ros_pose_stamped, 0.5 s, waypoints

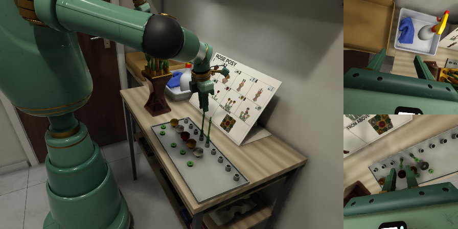R 482 -352 971, 15 -6 -99, -30 -95 1, 24. L 565 261 1162, 38 -4 -93, -12 -99 0, 70. Base. Camera -7 -906 1393, 45 72 -53, 85 -52 1
right_pose: {position: {x: 0.4823, y: -0.3522, z: 0.9714}, orientation: {x: 0.985, y: -0.150, z: 0.079, w: 0.017}}
right_gripper: {position: 0.0240}
left_pose: {position: {x: 0.5653, y: 0.2615, z: 1.1620}, orientation: {x: 0.979, y: -0.058, z: 0.193, w: 0.011}}
left_gripper: {position: 0.0703}
base: {forward: 0.0000, left: 0.0000, turn_left: 0.000}

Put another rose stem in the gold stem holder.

right_pose: {position: {x: 0.4859, y: -0.3537, z: 0.9473}, orientation: {x: 0.985, y: -0.150, z: 0.080, w: 0.017}}
left_pose: {position: {x: 0.5657, y: 0.2615, z: 1.1617}, orientation: {x: 0.979, y: -0.058, z: 0.193, w: 0.011}}
base: {forward: 0.0002, left: 0.0001, turn_left: 0.000}
